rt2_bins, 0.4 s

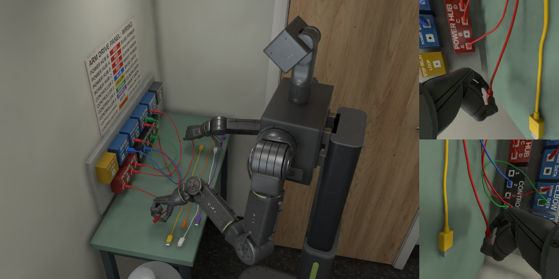R 549 -294 911, 47 -57 -67, 77 63 0, 3, tips 14 27 91, 16 49 91, 6 37 55, -8 35 49, -18 34 44. L 461 210 909, 19 72 -67, -97 25 0, 3, tips 15 -28 90, 16 -50 92, 5 -37 55, -8 -34 50, -18 -34 45. Base. Camera -73 1001 1975, 30 -74 -60, -93 -38 0

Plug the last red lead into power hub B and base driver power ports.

0 105 149 186 119 121 172 255 128 130 127 128 127 128 128 128 127 127 129 127 128 129 127 112 106 183 148 122 85 254 128 126 127 128 130 127 128 127 127 128 128 128 128 127 127 128 128 128
